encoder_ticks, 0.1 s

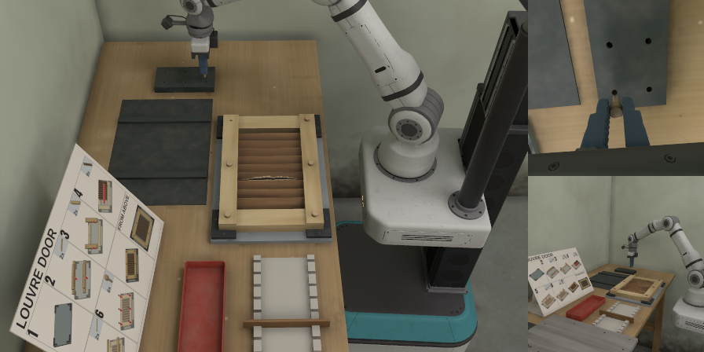R joints 22 34 85 0 61 -25, 613 -227 59, 0 -1 -100, 5 -100 1, 13. Torso joints 380. Base. Camera 374 1135 1175, 3 -66 -75, -100 -5 0
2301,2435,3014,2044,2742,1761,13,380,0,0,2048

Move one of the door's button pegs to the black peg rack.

2301,2435,3016,2044,2740,1762,0,380,0,0,2048
